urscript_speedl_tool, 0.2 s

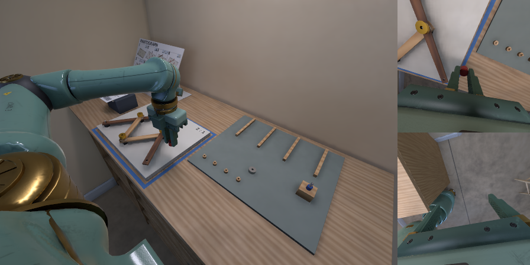R 536 213 -201, 0 100 0, 73 0 -69, 110. L -90 356 392, 1 100 0, 83 -1 -55, 19. Base. Camera 1311, 0 63 77, 100 0 0

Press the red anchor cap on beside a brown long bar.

speedl(in_tool([0.000, 0.000, 0.000, 0.00, 0.00, 0.00]), a=5) # right
rq_move(0) # right
speedl(in_tool([-0.001, -0.235, 0.000, 0.00, 0.00, 0.00]), a=5) # left
rq_move(255) # left
set_base([0.000, 0.000, 0.00])
